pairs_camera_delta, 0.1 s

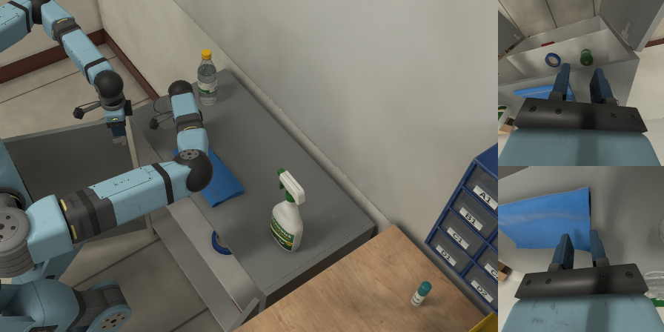R -184 -84 1718, 9 75 65, -52 -52 67, 29. L -388 -117 1629, -3 60 80, -18 -79 59, 36. Camera 2178, 4 -60 -80

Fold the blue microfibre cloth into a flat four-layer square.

R: position x=-1 y=-1 z=+1 rotation rx=+0.0 ry=-0.1 rz=-0.2 | L: position x=+0 y=+0 z=+0 rotation rx=+0.0 ry=+0.0 rz=+0.2
